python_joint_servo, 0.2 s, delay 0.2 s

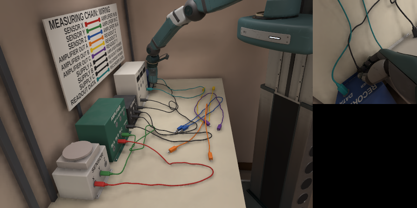R joints 67 97 33 35 -138, 298 -655 47, -13 -74 -67, 32 60 -73, 7, tips 18 37 123, 21 61 125, 4 58 124. Torso joints 849. Base. Camera 711 652 567, -28 -86 -44, -93 35 -9
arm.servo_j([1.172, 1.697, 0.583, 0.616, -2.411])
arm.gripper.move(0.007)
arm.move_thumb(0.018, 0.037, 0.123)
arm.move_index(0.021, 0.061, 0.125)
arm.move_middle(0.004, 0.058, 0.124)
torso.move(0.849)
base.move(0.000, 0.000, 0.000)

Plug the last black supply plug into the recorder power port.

arm.servo_j([1.165, 1.755, 0.454, 0.674, -2.407])
arm.gripper.move(0.000)
arm.move_thumb(0.020, 0.070, 0.107)
arm.move_index(0.020, 0.043, 0.118)
arm.move_middle(0.005, 0.043, 0.116)
base.move(0.000, 0.000, 0.001)
